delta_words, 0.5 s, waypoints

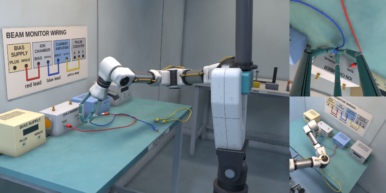R -259 484 1360, -42 89 17, -38 0 -93, 5, tips 0 -19 198, 1 2 198, -6 2 200. Base. Camera 525, 1 26 97, 100 -4 0

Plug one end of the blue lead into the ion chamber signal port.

R left 9 down 2 away 3 tipaway 1 open 34t500526491i468481481m537480478 B500500500
